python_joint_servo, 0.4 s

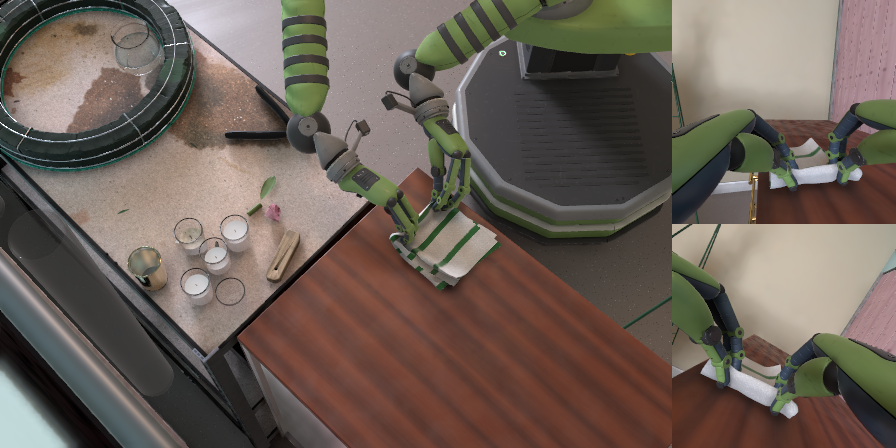R joints 88 60 69 93 7 41 -102, 608 -496 786, 42 42 -80, 58 55 60, 0, tips 15 28 147, 23 44 144, 6 41 144. L joints -72 99 -11 38 -73 81 153, 547 -432 785, 74 -12 -66, -54 -70 -47, 1, tips 15 -28 146, 25 -43 145, 7 -46 144. Torso joints 345. Camera 1264 -571 2131, -45 -3 -89, 1 100 -4
right.servo_j([1.537, 1.056, 1.207, 1.624, 0.126, 0.709, -1.773])
right.gripper.move(0.000)
right.move_thumb(0.015, 0.028, 0.147)
right.move_index(0.023, 0.044, 0.144)
right.move_middle(0.006, 0.041, 0.144)
left.servo_j([-1.250, 1.721, -0.195, 0.655, -1.272, 1.420, 2.668])
left.gripper.move(0.001)
left.move_thumb(0.015, -0.028, 0.146)
left.move_index(0.025, -0.043, 0.145)
left.move_middle(0.007, -0.046, 0.144)
torso.move(0.345)

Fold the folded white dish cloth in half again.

right.servo_j([1.538, 1.055, 1.204, 1.619, 0.124, 0.715, -1.772])
right.move_thumb(0.016, 0.045, 0.145)
right.move_index(0.020, 0.034, 0.138)
right.move_middle(0.005, 0.034, 0.140)
left.servo_j([-1.252, 1.718, -0.191, 0.660, -1.269, 1.413, 2.671])
left.gripper.move(0.000)
left.move_thumb(0.015, -0.038, 0.146)
left.move_index(0.022, -0.036, 0.141)
left.move_middle(0.006, -0.042, 0.142)
